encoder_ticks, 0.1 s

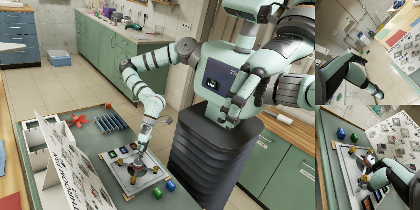R joints 46 53 -75 128 43 -79 89, 361 -105 905, 0 -2 -100, 90 45 -1, 12, tips 16 23 104, 13 58 105, 6 37 53. L joints 106 74 -62 90 123 -110 76, 511 267 1368, 0 0 -100, -100 0 0, 81, tips 13 10 103, 18 -89 104, 3 -90 105. Torso joints 337. Base. Camera 797 367 1512, -62 -60 -51, -75 65 14
2576,2646,1197,3502,2535,1149,3062,12,16,23,104,13,58,105,6,37,53,3249,2895,1347,3072,3452,800,2911,81,13,10,103,18,-89,104,3,-90,105,337,0,0,2048

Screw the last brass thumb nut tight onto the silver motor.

2673,2718,1112,3454,2599,1478,2680,15,15,20,104,13,58,105,6,37,57,3249,2894,1347,3071,3451,801,2910,81,13,10,103,18,-89,104,3,-90,105,337,0,0,2048
